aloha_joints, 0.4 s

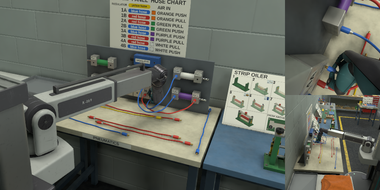R joints 12 90 214 19 -77 80, 810 -59 62, 26 78 -56, 15 -61 -78, 0, tips 17 36 104, 19 59 104, 7 32 69, -8 28 63, -17 31 55. Torso joints 574. Base. Camera -560 -793 719, 80 46 -38, 51 -86 4
[0.213, 1.576, 0.214, 0.330, -1.343, 1.403, 0.00, 0.017, 0.036, 0.104, 0.019, 0.059, 0.104, 0.007, 0.032, 0.069, -0.008, 0.028, 0.063, -0.017, 0.031, 0.055, 0.574, 0.000, 0.000, 0.000]

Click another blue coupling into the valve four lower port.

[0.206, 1.576, 0.221, 0.329, -1.340, 1.410, 0.00, 0.021, 0.054, 0.093, 0.023, 0.041, 0.091, 0.007, 0.032, 0.069, -0.008, 0.029, 0.062, -0.016, 0.031, 0.057, 0.574, 0.000, 0.000, 0.000]
